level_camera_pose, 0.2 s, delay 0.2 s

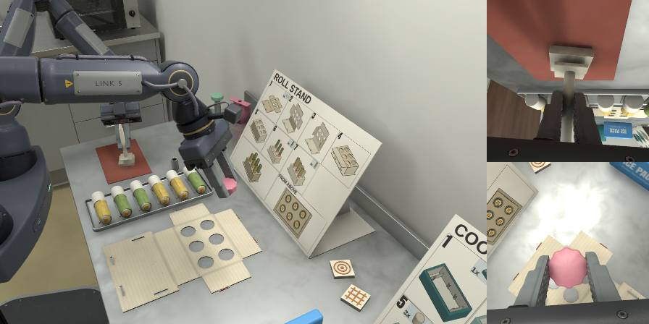R -35 517 651, 38 91 -15, -37 0 -93, 36. L -347 670 1030, 14 65 -74, 98 0 19, 11. Base. Camera 1610, 0 58 82, 100 1 0
R491629413538591485463500407036 L413667508514565426598500519011 B500500500

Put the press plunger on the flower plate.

R491629413538591485463500407032 L413668507514565426598500519000
